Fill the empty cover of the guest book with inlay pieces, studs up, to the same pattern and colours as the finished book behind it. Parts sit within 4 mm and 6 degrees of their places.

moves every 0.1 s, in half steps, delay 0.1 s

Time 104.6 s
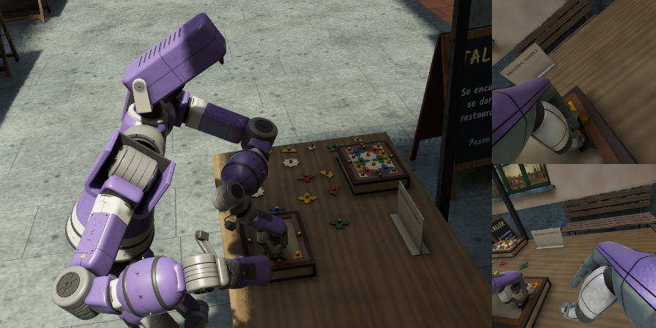C531 R490732518497570571600500504015t515526624i515568625m506544574r490540566e397719492 L501768575503600501400503499000t515465624i516444625m506457571r490459563e494716647

L504500500t501493498i501507498m500500497
L506500500t501496499i501504499m500500497r500500497
L508500501r500499498
L510500501r500499499
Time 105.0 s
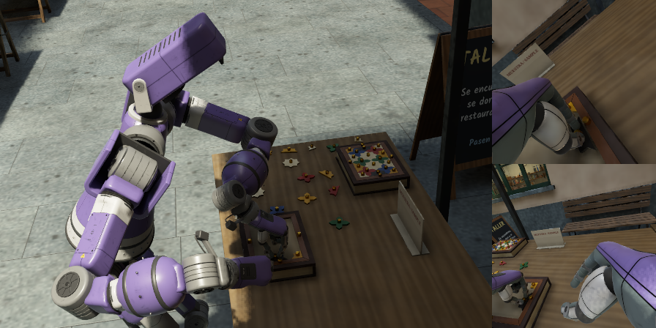C531 R490732518497570571600500504015t515526624i515568625m506544574r490540566e397719492 L502768575503600501400503499000t515466624i516444625m506456568r490459559e494716647

L510500501t500496499i500504499r500499501
L508502499
L506502498
hold
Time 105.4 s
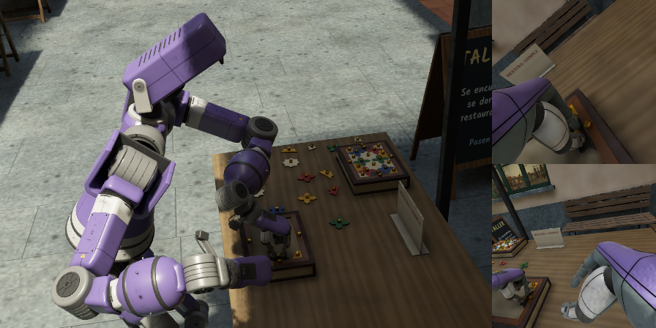C531 R490732518497570571600500504015t515526624i515568625m506544574r490540566e397719492 L504768575503600501400503499001t515466624i516444626m506457567r490458560e494715648

hold
Lt501494499i501505498m500500501
Li501506498m500499500r500500499
Lt501492498m500499499
Li501507498m500499498r500500498
Lt501491497i501508497m500500497r500499498
Lt501496499i501504499m500500499r500500499
Lt500501500i500499500m500500501r500500501
L500500500m500500502
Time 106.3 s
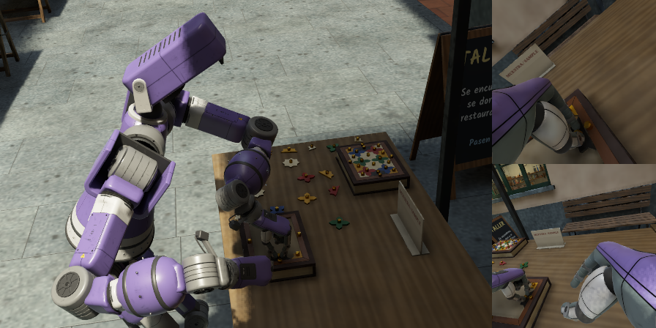C531 R490732518497570571600500504015t515526624i515568625m506544574r490540566e397719492 L504768575503600501400503499002t515466624i516443626m506456566r490458558e494715647

Lt500502500i500498500
Lt500502500i500498500
Lt500503500i499497500
Lt500503500i499497500
Lt500501500i499496500m500501503r500501503
Lm500501505r500501505
